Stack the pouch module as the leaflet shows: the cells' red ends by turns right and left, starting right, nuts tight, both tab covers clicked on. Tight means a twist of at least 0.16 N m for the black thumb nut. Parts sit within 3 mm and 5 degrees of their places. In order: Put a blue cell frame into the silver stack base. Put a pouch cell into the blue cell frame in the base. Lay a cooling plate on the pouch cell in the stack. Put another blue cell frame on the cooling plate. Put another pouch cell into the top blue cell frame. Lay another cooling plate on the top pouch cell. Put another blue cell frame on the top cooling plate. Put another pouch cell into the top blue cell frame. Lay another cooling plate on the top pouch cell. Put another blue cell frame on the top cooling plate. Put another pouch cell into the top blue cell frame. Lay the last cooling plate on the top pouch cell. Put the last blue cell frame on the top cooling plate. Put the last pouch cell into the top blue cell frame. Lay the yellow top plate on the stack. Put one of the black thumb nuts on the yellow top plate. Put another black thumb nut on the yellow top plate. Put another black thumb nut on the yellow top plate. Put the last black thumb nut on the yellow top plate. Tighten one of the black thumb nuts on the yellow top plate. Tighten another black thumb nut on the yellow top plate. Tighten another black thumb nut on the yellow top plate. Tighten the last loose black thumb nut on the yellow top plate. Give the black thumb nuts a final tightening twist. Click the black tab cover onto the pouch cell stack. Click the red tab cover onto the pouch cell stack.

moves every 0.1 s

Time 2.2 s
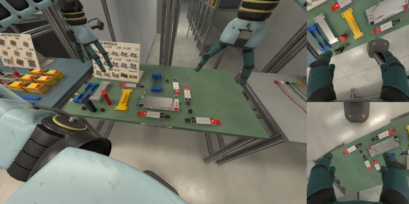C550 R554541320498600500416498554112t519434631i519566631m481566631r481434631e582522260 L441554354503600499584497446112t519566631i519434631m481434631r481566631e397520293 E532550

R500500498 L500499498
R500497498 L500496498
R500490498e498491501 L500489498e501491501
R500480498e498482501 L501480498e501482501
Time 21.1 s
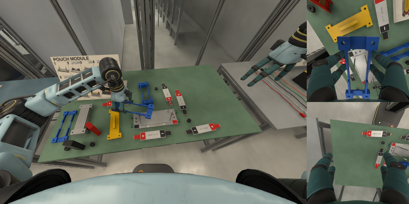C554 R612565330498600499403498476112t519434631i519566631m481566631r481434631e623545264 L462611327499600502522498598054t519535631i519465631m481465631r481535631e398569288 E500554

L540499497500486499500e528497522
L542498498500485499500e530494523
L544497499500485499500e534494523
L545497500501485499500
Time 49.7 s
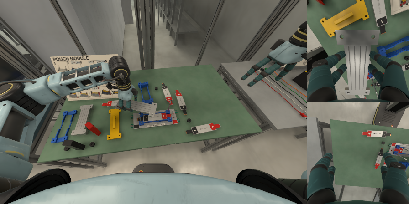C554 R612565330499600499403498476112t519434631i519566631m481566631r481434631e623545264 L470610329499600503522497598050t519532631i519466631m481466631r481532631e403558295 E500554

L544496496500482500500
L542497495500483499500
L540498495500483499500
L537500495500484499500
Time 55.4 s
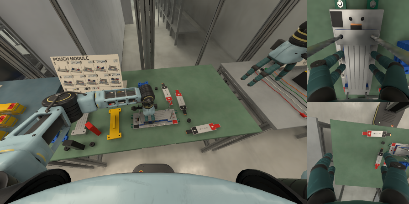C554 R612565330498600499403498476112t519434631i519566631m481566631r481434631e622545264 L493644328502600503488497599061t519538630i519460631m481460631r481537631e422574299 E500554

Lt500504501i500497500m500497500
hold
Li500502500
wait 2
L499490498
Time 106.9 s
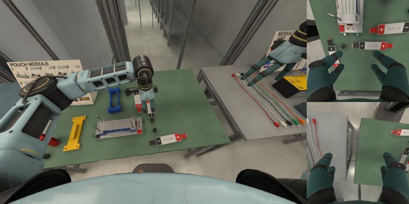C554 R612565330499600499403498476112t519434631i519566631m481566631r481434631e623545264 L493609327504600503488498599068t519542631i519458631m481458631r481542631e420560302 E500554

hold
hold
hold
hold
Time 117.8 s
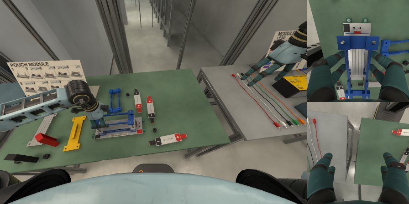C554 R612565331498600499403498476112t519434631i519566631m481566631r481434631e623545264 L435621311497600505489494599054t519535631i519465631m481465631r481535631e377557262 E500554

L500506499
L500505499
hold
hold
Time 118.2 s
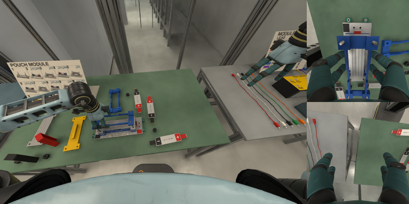C554 R612565331498600499403498476112t519434631i519566631m481566631r481434631e623545264 L435623311497600505489494599054t519535631i519465631m481465631r481535631e377558262 E500554

hold
L500500499
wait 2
L499512498498500499500
L498524498497500498500
L498534498497500498500
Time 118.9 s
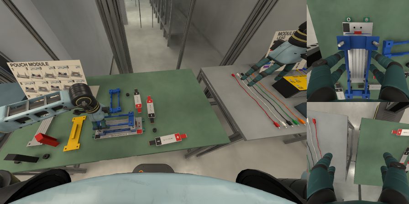C554 R612565331498600499403498476112t519434631i519566631m481566631r481434631e623545264 L434626311498600504488496599054t519535631i519465631m481465631r481535631e377559262 E500554

L499535498498500499500
L500528499
L500519499t500490499i500516497m500516497r500485498e503503506
L501510499t500497500i500505500m500505500r500495500e502502504
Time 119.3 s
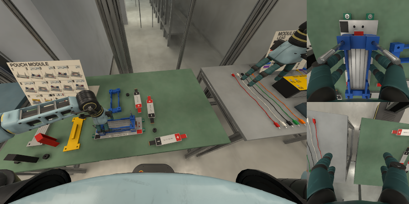C554 R612565331498600499403498476112t519434631i519566631m481566631r481434631e623545264 L434636311499600502488498599054t519535631i519465631m481465631r481535631e379562263 E500554

L500504499t500501500i500499500m500499500r500501500e501499503
Lt500503500i500497500m500497500r500503500
Lt500505500i500495500m500495500r500505500
Lt500507500i500493500m500493500r500507500
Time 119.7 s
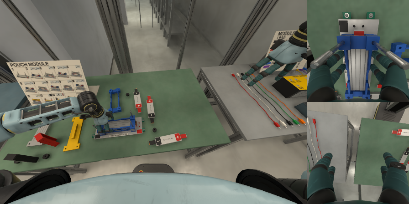C554 R612565331498600499403498476112t519434631i519566631m481566631r481434631e623545264 L435637311499600502488498599060t519539631i519462631m481462631r481538631e379561264 E500554

Lt500505500i500495500m500495500r500505500
hold
L500498498
L499489498
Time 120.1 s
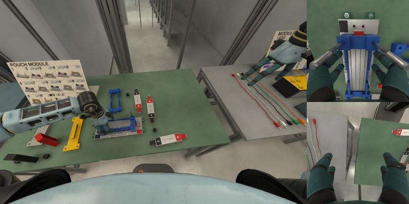C554 R612565331498600499403498476112t519434631i519566631m481566631r481434631e623545264 L435637311499600502488498599070t519543631i519457631m481457631r481543631e379561264 E500554

L499477499
L500459500
L502445502t500495500i500505500m500505500r500495500
L503442504500502500500t500496500i500506500
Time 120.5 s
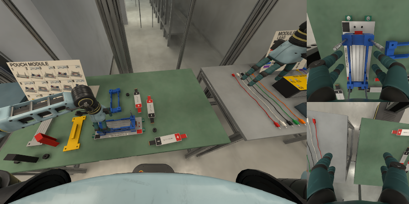C554 R612565331498600499403498476112t519434631i519566631m481566631r481434631e623545264 L435626311499600502488497599068t519542631i519458631m481458631r481542631e378558263 E500554

L504449507500505500500t500496500i500504500m500504500
L508466512499510500500t500496500i500506500m500506500r500494500
L512484518499515500500t500490499i500514498m500514498r500486498
L517499525499520500500t500499500i500499500m500499500r500500499
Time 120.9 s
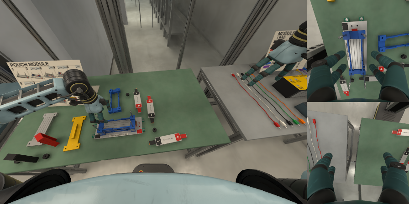C554 R612565331498600499403498476112t519434631i519566631m481566631r481434631e623545264 L437613315499600502497498600053t519536631i519466631m481466631r481534631e379556267 E500554

L520508530500523500500i500496500m500496500r500504500
L521513532501525500500t500505501
L520515532501524500500
L519515531501524500500t500501500
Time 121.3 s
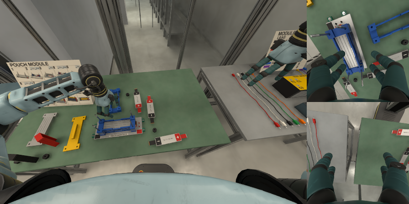C554 R612565331499600499403498476112t519434631i519566631m481566631r481434631e623545264 L444616325500600501524499597059t519538631i519463631m481463631r481538631e385560277 E500554

L518514530501524500500
L518514530501524500500
L519515530501524499500
L519516530502524499500
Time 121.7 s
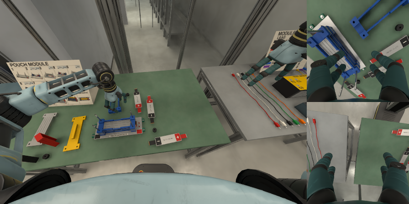C554 R612565330499600499403498476112t519434631i519566631m481566631r481434631e623545264 L450621336500600501549499587059t519538631i519463631m481462631r481538631e393562286 E500554

L518516530502524499500
L518515529502524500500
L518514529501524500500
L519514528501524500500
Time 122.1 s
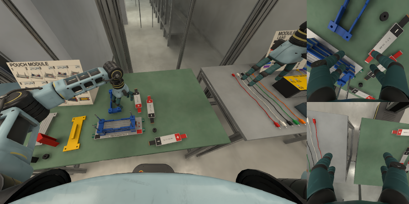C554 R612565330499600499403498476112t519434631i519566631m481566631r481434631e623545264 L456626346501600501571498571059t519538631i519462631m481462631r481538631e402565292 E500554

L519514529501524500500
L519515530502524500500
L519515531502524499500
L518516530502524499500
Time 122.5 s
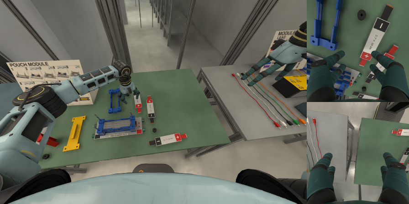C554 R612565330499600499403498476112t519434631i519566631m481566631r481434631e622545264 L463631356502600501587498549059t519538631i519462631m481462631r481538631e413566298 E500554

L518517529501524499500
L516519526501521500500
L514519522502518500500
L509515514502512500500
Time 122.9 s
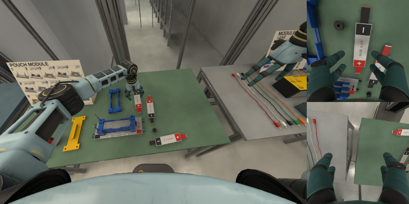C554 R612565330498600499403498476112t519434631i519566631m481566631r481434631e622545264 L470637365502600500596498527059t519538631i519462631m481462631r481538631e426567302 E500554

hold
hold
hold
hold
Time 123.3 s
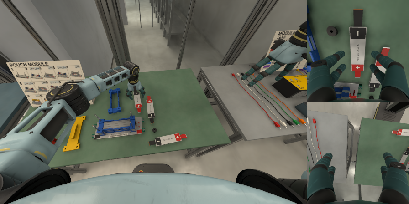C554 R612565330498600499403498476112t519434631i519566631m481566631r481434631e622545264 L471639367502600501598497521059t519538631i519462631m481462631r481538631e429568303 E500554

hold
L499506500
L499514500
L499522500
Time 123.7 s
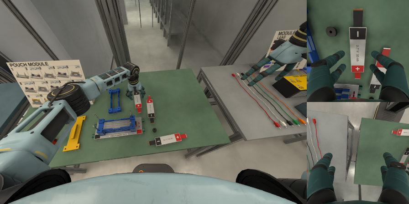C554 R612565330498600499403498476112t519434631i519566631m481566631r481434631e622545264 L471641368502600501598497521059t519538631i519462631m481462631r481538631e430569303 E500554

L499526499
L500524498501500500500
L499519498
L499511498
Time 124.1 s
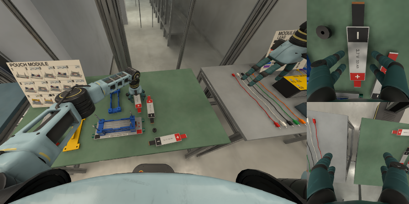C554 R612565330498600499403498476112t519434631i519566631m481566631r481434631e622545264 L471649368502600501598497521059t519538631i519462631m481462631r481538631e433572302 E500554

hold
hold
Lt500495500i500505500m500505500r500495500
L499500499
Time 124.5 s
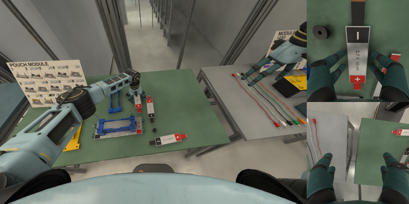C554 R612565330498600499403498476112t519434631i519566631m481566631r481434631e622545264 L471650368502600501598497521058t519537631i519463631m481463631r481537631e434573302 E500554

Lt500495500i500505500m500505500r500495500
Lt500495500i500505500m500505500r500495500
Lt500495500i500505500m500505500r500495500
Lt500495500i500505500m500505500r500495500
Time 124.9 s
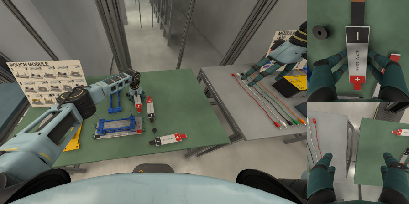C554 R612565330498600499403498476112t519434631i519566631m481566631r481434631e622545264 L471650368502600502598497521046t519531631i519469631m481468631r481532631e434573302 E500554

Lt500495500i500500501m500505500r500495500
Lt500499500i500499500m500501500r500495500
Lt500497499i500505499m500505499r500496499
Lt500492498i500515497m500513497r500489497
Lt500487497i500522494m500521495r500482495
L499493498i500522494m500521494r500480494
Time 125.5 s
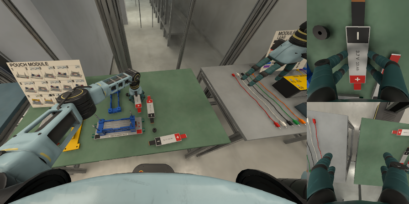C554 R612565330498600499403498476112t519434631i519566631m481566631r481434631e622545264 L471650368502600501598498521040t519528631i519471631m481471631r481528631e434573302 E500554

L499480497500499500500t500487497r500481495
L498469494500495500500
R499499498 L496464489500492500500m500519495
L493464483500488500500
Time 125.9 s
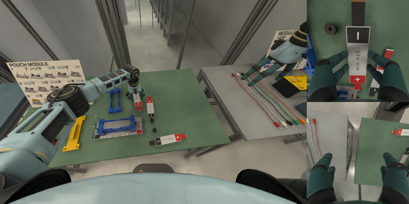C554 R612565330498600499403498476112t519434631i519566631m481566631r481434631e622545263 L470641366502600502596498526040t519528631i519471631m481471631r481528631e428570302 E500554

L491465478500485499500
L490465476500482499500
L490466475499481500500
L489466474499481500500
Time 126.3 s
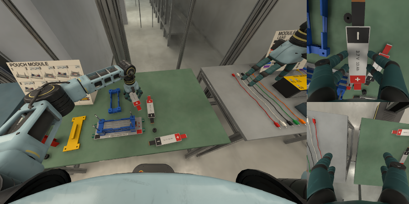C554 R612565330498600499403498476112t519434631i519566631m481566631r481434631e623545264 L467631358502600503589497545040t519528631i519472631m481471631r481528631e417566300 E500554

L489467473499481500500
L489467473499481500500
L489468473499481500500
L489469474499481500500
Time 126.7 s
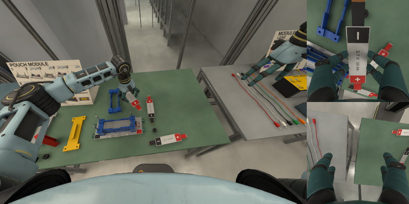C554 R612565330498600499403498476112t519434631i519566631m481566631r481434631e623545264 L464620350501600503578497563040t519528631i519472631m481471631r481528631e408563297 E500554

L489470474499481500500
L488473474499480500500
L487478473499479500500e480490488
L485483471499477500500
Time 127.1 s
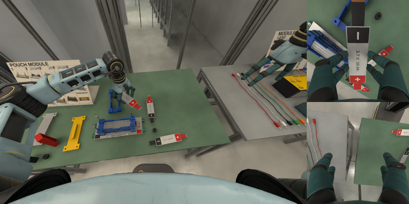C554 R612565330498600499403498476112t519434631i519566631m481566631r481434631e622545264 L460612342501600504562497579040t519528631i519472631m481471631r481528631e401560293 E500554

L484489469499476500500
L484494468499475500500
L484497467499475500500
L485498466499474499500
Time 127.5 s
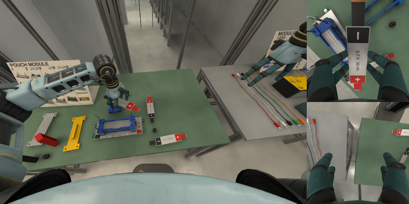C554 R612565330498600499403498476112t519434631i519566631m481566631r481434631e623545264 L454611332500600504538497593040t519528631i519472631m481471631r481528631e394559287 E500554

L485499465499474499500
L485500465499474500500
L485500464499473500500
L486503466499475500500
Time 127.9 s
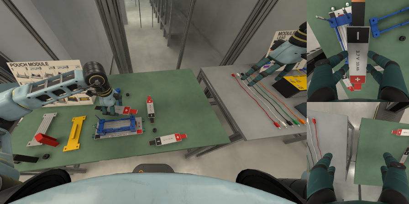C554 R612565330498600499403498476112t519434631i519566631m481566631r481434631e623545264 L450611320500600503509497600040t519528631i519472631m481472631r481528631e387559279 E500554

L487510471499477500500
L490523478500482500500
L494539486
L497546491500494500500
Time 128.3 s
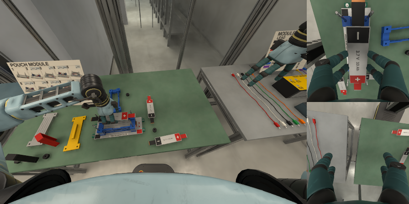C554 R612565331498600499403498476112t519434631i519566631m481566631r481434631e623545264 L447619314499600503490497599040t519528631i519472631m481472631r481528631e383560273 E500554

L498543495
L499532497
L499518498500500500500
hold
